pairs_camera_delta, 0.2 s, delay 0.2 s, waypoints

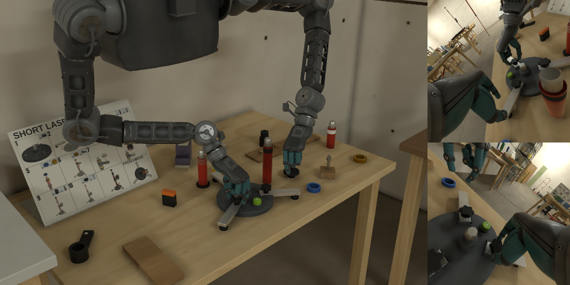R 70 168 1410, 3 91 42, 81 23 -55, 20, tips 15 23 125, 15 71 126, 7 45 69, -10 42 61. L 247 78 1473, 2 90 42, 49 -38 78, 18, tips 16 -24 124, 15 -70 126, 7 -43 74, -10 -40 66. Base. Camera 805, -2 -91 -42

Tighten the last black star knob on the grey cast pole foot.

R: position x=+0 y=+0 z=+0 rotation rx=+0.4 ry=+0.1 rz=+0.0 grip=-10 thumb thumb_x=-19 thumb_y=+8 thumb_z=+0 index index_x=+18 index_y=-7 index_z=+0 middle middle_x=+0 middle_y=+0 middle_z=-1 ring ring_x=+0 ring_y=+0 ring_z=-2 | L: position x=+0 y=+1 z=-1 rotation rx=-0.1 ry=+0.3 rz=+0.0 grip=+1 thumb thumb_x=+0 thumb_y=+0 thumb_z=+0 index index_x=+0 index_y=+0 index_z=+0 middle middle_x=+0 middle_y=+0 middle_z=-1 ring ring_x=+0 ring_y=+0 ring_z=+0 | base forward=+0 left=+0 turn_left=+0.0
